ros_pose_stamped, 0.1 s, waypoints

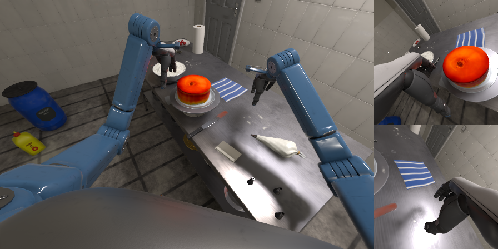R 871 -194 144, -2 0 -100, 100 -8 -2, 94, tips 21 9 177, 30 124 178, 6 125 178, -18 125 173, -39 130 154. L 787 273 246, 0 0 -100, -100 0 0, 136, tips 21 15 175, 30 -148 177, 6 -149 178, -18 -150 173, -40 -147 146. Camera 136 19 653, 65 16 -75, 23 -97 0
right_pose: {position: {x: 0.8715, y: -0.1935, z: 0.1438}, orientation: {x: -0.735, y: -0.678, z: 0.009, w: 0.006}}
right_gripper: {position: 0.0943}
right_thumb: {thumb_x: 0.0214, thumb_y: 0.0086, thumb_z: 0.1766}
right_index: {index_x: 0.0297, index_y: 0.1238, index_z: 0.1784}
right_middle: {middle_x: 0.0058, middle_y: 0.1246, middle_z: 0.1779}
right_ring: {ring_x: -0.0176, ring_y: 0.1250, ring_z: 0.1726}
right_little: {little_x: -0.0394, little_y: 0.1305, little_z: 0.1537}
left_pose: {position: {x: 0.7874, y: 0.2733, z: 0.2464}, orientation: {x: -0.707, y: 0.707, z: 0.001, w: 0.000}}
left_gripper: {position: 0.1363}
left_thumb: {thumb_x: 0.0213, thumb_y: 0.0154, thumb_z: 0.1753}
left_index: {index_x: 0.0299, index_y: -0.1485, index_z: 0.1770}
left_middle: {middle_x: 0.0056, middle_y: -0.1490, middle_z: 0.1779}
left_ring: {ring_x: -0.0178, ring_y: -0.1499, ring_z: 0.1726}
left_little: {little_x: -0.0399, little_y: -0.1470, little_z: 0.1459}

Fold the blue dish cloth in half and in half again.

right_pose: {position: {x: 0.9543, y: -0.1527, z: 0.1238}, orientation: {x: -0.737, y: -0.676, z: 0.001, w: -0.002}}
right_gripper: {position: 0.0621}
right_thumb: {thumb_x: 0.0214, thumb_y: 0.0254, thumb_z: 0.1766}
right_index: {index_x: 0.0297, index_y: 0.1062, index_z: 0.1784}
right_middle: {middle_x: 0.0058, middle_y: 0.1070, middle_z: 0.1779}
right_ring: {ring_x: -0.0176, ring_y: 0.1070, ring_z: 0.1727}
right_little: {little_x: -0.0392, little_y: 0.1156, little_z: 0.1549}
left_pose: {position: {x: 0.7872, y: 0.2734, z: 0.2464}, orientation: {x: -0.707, y: 0.707, z: 0.000, w: 0.000}}
